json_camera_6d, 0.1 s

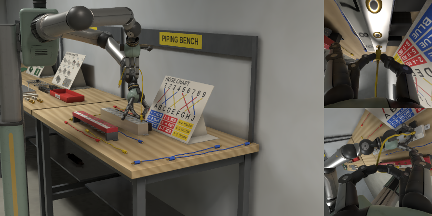R -149 -217 2224, -8 59 80, 9 81 -58, 0, tips 0 -11 129, 23 78 145, 0 5 131, -23 77 145. L -108 38 2292, 24 87 -42, 91 -5 41, 6, tips 0 13 144, 23 -89 140, 0 -10 146, -23 -89 140. Base. Camera 608, 0 -98 -21
{"right": {"position": [-0.149, -0.217, 2.224], "rotation": [0.993, -0.022, 0.115, 0.086, 0.808, -0.582], "gripper": 0.000, "thumb": [0.000, -0.011, 0.129], "index": [0.023, 0.078, 0.145], "middle": [0.000, 0.005, 0.131], "ring": [-0.023, 0.077, 0.145]}, "left": {"position": [-0.108, 0.038, 2.292], "rotation": [-0.339, 0.483, 0.807, 0.909, -0.054, 0.414], "gripper": 0.006, "thumb": [0.000, 0.013, 0.144], "index": [0.023, -0.089, 0.140], "middle": [0.000, -0.010, 0.146], "ring": [-0.023, -0.089, 0.140]}, "base": [0.000, 0.000, 0.000]}

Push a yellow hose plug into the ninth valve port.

{"right": {"position": [-0.150, -0.210, 2.226], "rotation": [0.993, -0.023, 0.114, 0.085, 0.808, -0.583], "gripper": 0.000, "thumb": [0.000, -0.007, 0.127], "index": [0.023, 0.078, 0.145], "middle": [0.000, -0.002, 0.127], "ring": [-0.023, 0.077, 0.145]}, "left": {"position": [-0.110, 0.048, 2.296], "rotation": [-0.340, 0.479, 0.809, 0.909, -0.054, 0.414], "gripper": 0.000, "thumb": [0.000, -0.011, 0.131], "index": [0.023, -0.089, 0.140], "middle": [0.000, 0.025, 0.123], "ring": [-0.023, -0.089, 0.140]}, "base": [0.000, 0.000, 0.000]}
